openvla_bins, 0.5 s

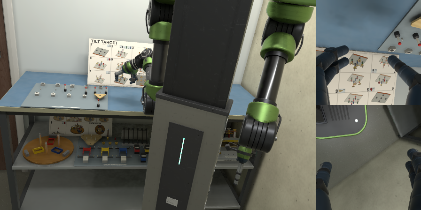R 374 303 1247, -4 81 59, 37 -53 76, 126, tips 0 -75 146, 12 74 147, -12 74 147. L -195 -146 1559, -38 47 80, -91 -4 -42, 67, tips 0 43 145, 12 -42 147, -12 -42 147. Base. Camera 1509, 12 -90 -42

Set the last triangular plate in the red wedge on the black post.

128 128 128 128 128 128 255 128 128 128 128 128 128 128 128 128 93 136 116 70 163 158 137 128 128 128 128 128 128 128 128 128 128 128 128
